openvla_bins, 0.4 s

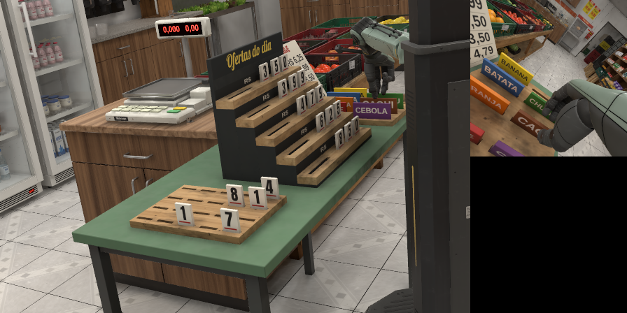R 486 -222 2076, 14 93 34, 55 -36 76, 28, tips 19 32 149, 31 80 150, 8 79 150, -13 48 80. Base. Camera 1391, -13 -94 -32

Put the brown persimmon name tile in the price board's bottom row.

129 138 132 130 128 128 62 128 128 128 128 128 128 128 128 128 128 128 128 128 128 128
